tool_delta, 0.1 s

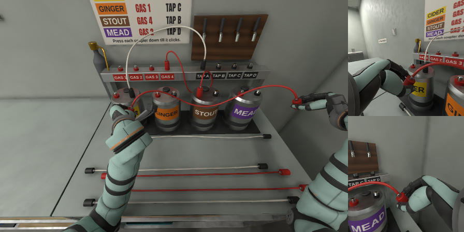R 403 275 327, -32 64 70, 79 -22 57, 17, tips 13 22 104, 18 51 106, 4 53 105. L -157 305 326, 10 65 75, 89 28 -36, 17, tips 13 -25 104, 18 -54 105, 3 -55 105. Base. Head 0 32. Camera 532, -1 71 70, 100 2 0

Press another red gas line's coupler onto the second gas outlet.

R515510492497507507485t502517494i499487496m500495498 L519500498505506492485t501485495i499511497m500506498 B500500500
